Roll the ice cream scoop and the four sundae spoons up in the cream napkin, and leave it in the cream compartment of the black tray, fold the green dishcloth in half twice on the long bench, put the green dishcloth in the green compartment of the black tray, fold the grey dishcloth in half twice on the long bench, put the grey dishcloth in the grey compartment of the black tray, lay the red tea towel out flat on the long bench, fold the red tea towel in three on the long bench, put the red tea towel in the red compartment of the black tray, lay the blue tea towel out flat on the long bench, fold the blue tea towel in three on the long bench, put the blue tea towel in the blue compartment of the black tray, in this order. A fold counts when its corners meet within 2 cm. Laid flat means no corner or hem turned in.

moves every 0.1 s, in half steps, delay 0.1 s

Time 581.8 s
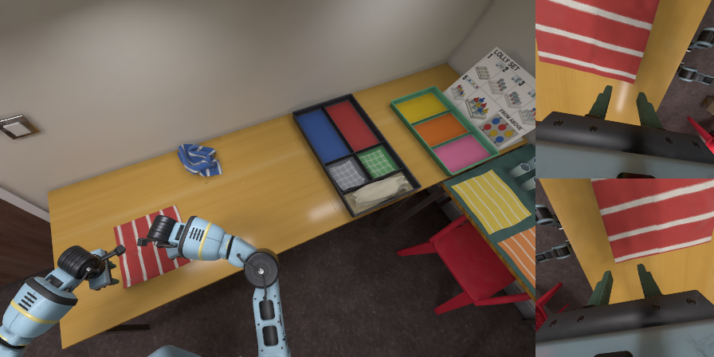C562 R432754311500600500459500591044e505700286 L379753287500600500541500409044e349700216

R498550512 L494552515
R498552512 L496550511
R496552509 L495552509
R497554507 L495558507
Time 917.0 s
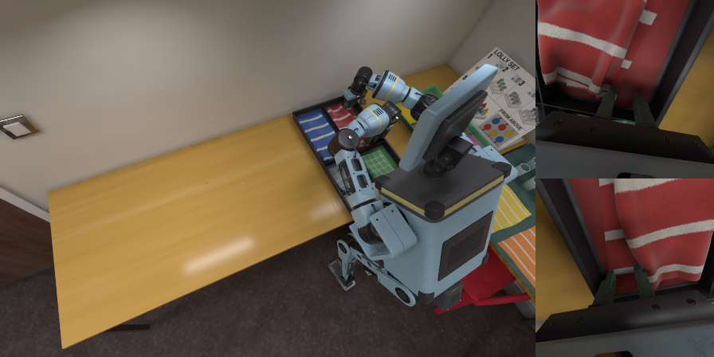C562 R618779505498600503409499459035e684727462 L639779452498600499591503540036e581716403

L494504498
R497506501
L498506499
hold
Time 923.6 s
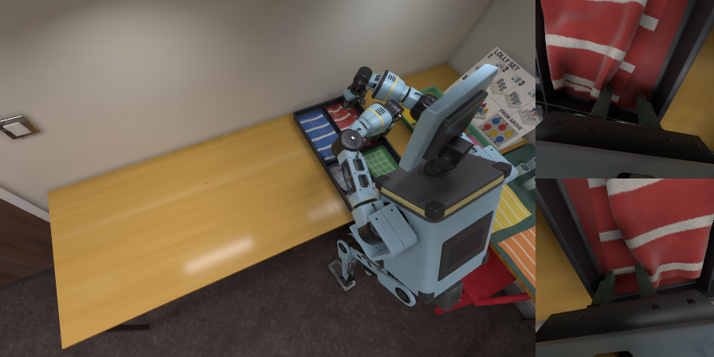C562 R618779505497600503409499460035e684727462 L640779453493600497591508541041e586719405

hold
L496508499
L497508497498500499500
L500506500504500491500
L502506501507500481494
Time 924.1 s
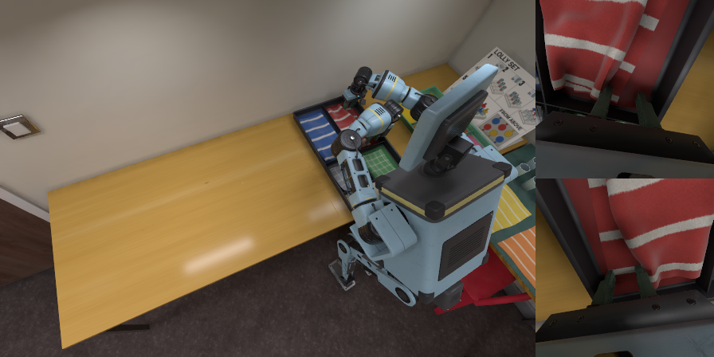C562 R618779505497600503409499460035e684727462 L640779453495600497591506541041e585719404

L504502501509500476500
L504500501510500474494
L502498501513500473500
L500500500513500473494
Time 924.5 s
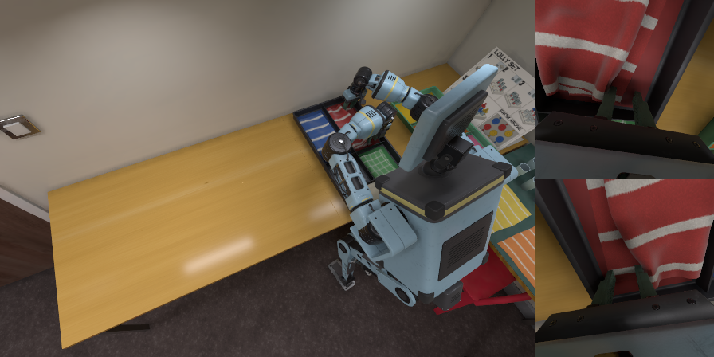C562 R618779505497600503409499460035e684727462 L640778454512599505590487541029e576722402

L502502501508500479500
L502504501504500489494
L504506501
L504506501
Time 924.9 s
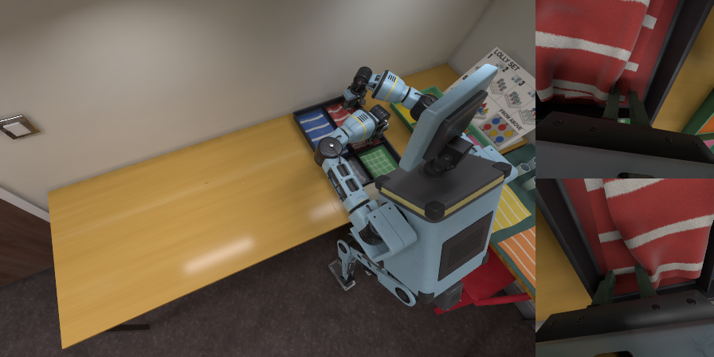C562 R618779505497600503409499460035e684727462 L641778453523597510588474540017e568725399

hold
hold
L500506500498500499494
L502508501
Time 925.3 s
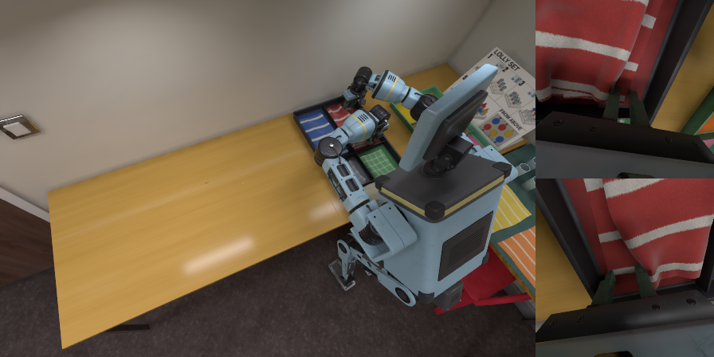C562 R618779505497600503409499460035e684727462 L641778454523597510588474540011e568725399

L501506503500500500497
L502506501
L502506501
L502508501496500509500
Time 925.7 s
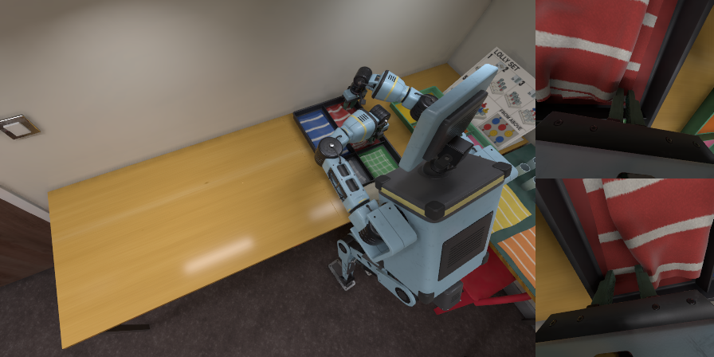C562 R618779505497600503409499460035e684727462 L641778454523597510588475540006e568725399

L502510501491500518500
L501510503489500522500
L499510502491502522500
L499510502491502522500
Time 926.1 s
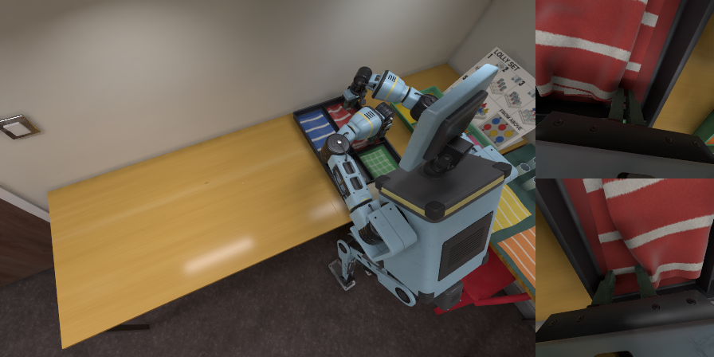C562 R618779505497600503409499460035e684727462 L641779454511599504591488541006e575723402

L500510500490500520497
L500508500495500513500
L500508500498500506508
hold
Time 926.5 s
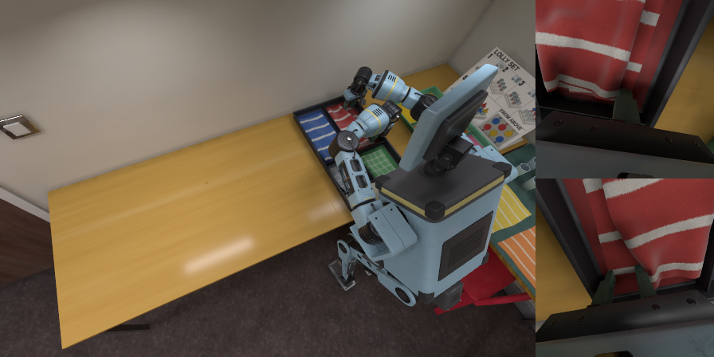C562 R618779505497600503409499460035e684727462 L641779454499600499592501540000e583720404

hold
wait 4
L499506502499500502500
hold
hold
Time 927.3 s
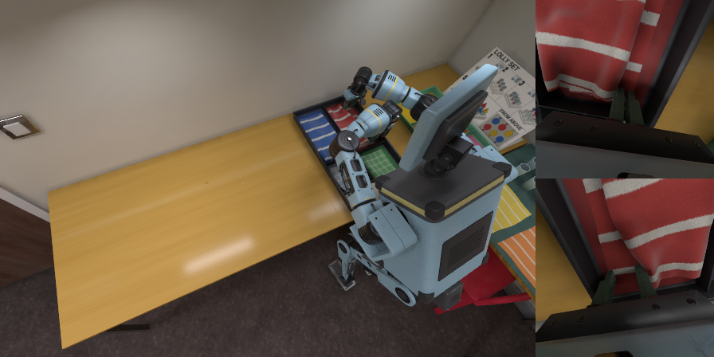C562 R618779505498600503409499460035e684727462 L641779454499600499591502541005e583720404

L500506500499500502504
L498506499
L498506499500500500506
hold
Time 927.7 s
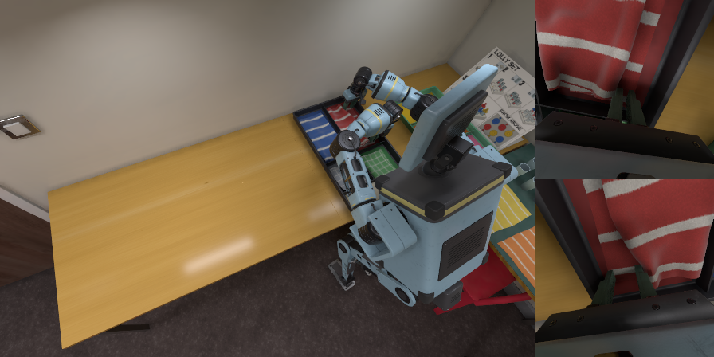C562 R618779505498600503409499460035e684727462 L641779454498600499591503541009e584720404

L498506499500500500504
L496506499
L496506499500500500505
L496506500
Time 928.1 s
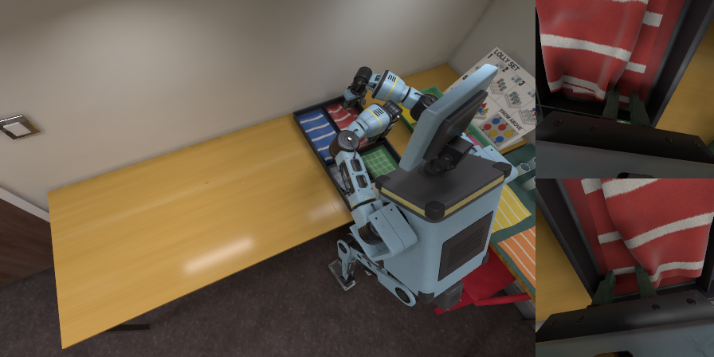C562 R618779505497600503409499460035e684727462 L641779453498600499591502541018e583720404

L496506500499500502504
hold
L496508499499500502504
L496506499
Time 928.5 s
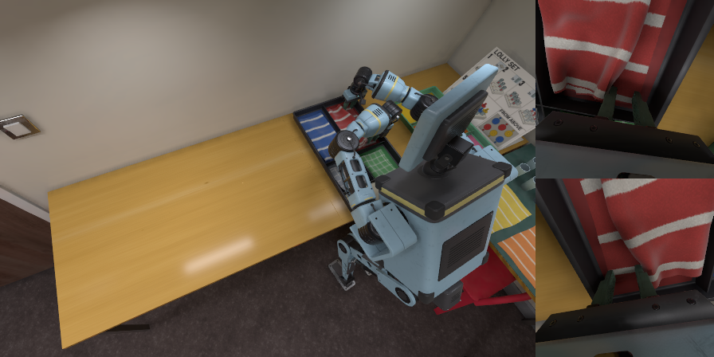C562 R618779505497600503409499460035e684727462 L640779453498600499591502541027e582720404

L496506499498500499505
L496506499
L496506499
L496506499499500502500
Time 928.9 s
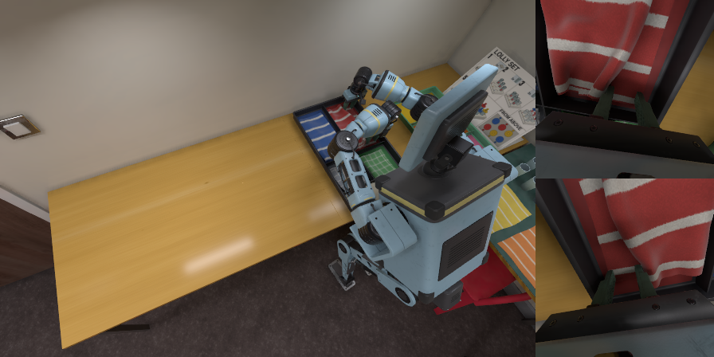C562 R618779505497600503409499460035e684727462 L640779453499600499591502541037e582720404

hold
hold
R500506500
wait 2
L497508501
R499508502500500500494 L497508501499500502494
L498506499
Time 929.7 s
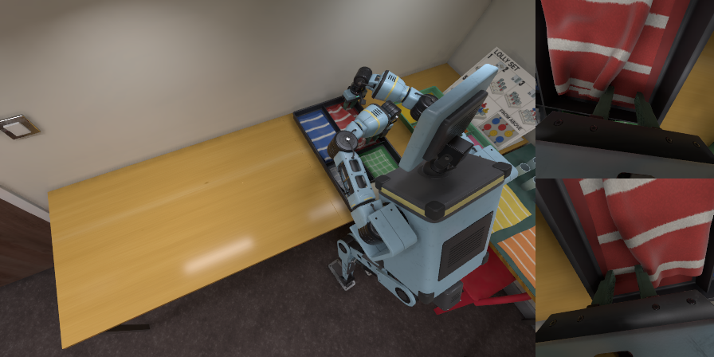C562 R618779505497600503409499460035e684727462 L640779453498600499591502541037e581720404

hold
R498508499 L497508501499500502497
hold
L497506501
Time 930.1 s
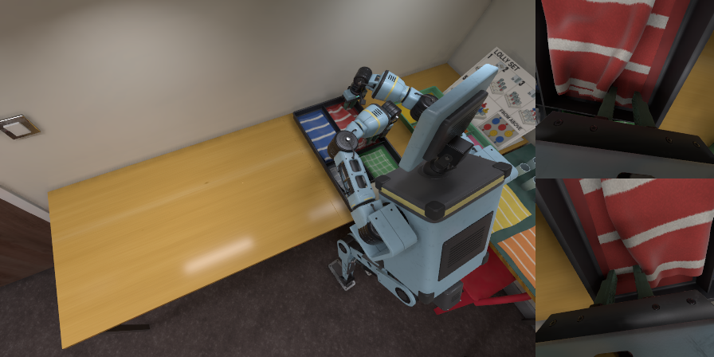C562 R618779505498600503409499460029e684727462 L640779453498600499591502541028e581720404

R498506499497500501494 L497506501499500502496
hold
R498508499
hold
R497508501500500500494 L498508499500500500494
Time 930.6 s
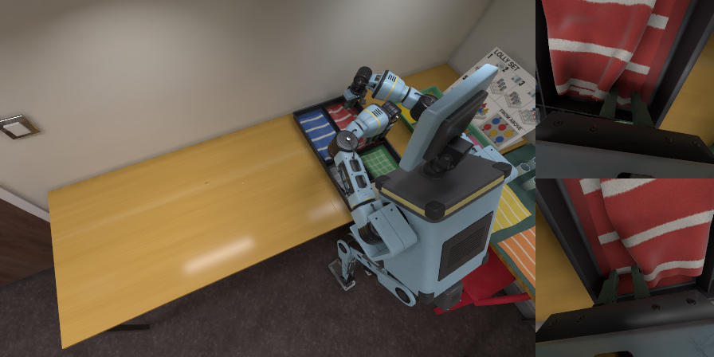C562 R618779505498600502409499460023e683727462 L640779453498600499591502541024e582720404

hold
L498506499
hold
R498506499499498502494 L499506502497500501494
